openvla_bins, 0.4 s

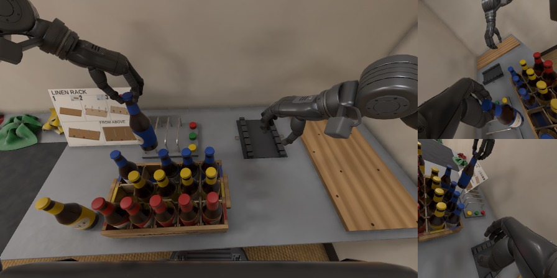R 178 -12 436, -3 60 80, -70 -58 41, 43, tips 15 18 125, 21 76 125, 3 76 125, -13 76 121, -27 79 109. L -212 -107 423, 5 60 80, -97 23 -12, 19, tips 15 -32 124, 21 -65 126, 4 -66 125, -13 -59 122, -28 -61 109. Base. Head 0 52. Camera 1437, 0 -61 -79

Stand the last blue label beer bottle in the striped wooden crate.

128 128 128 128 128 128 114 128 128 128 128 128 128 128 128 128 128 128 128 128 128 128 126 167 100 136 149 152 11 127 128 128 128 129 127 128 128 128 128 128 128 128 128 128 128 128 128 128 128
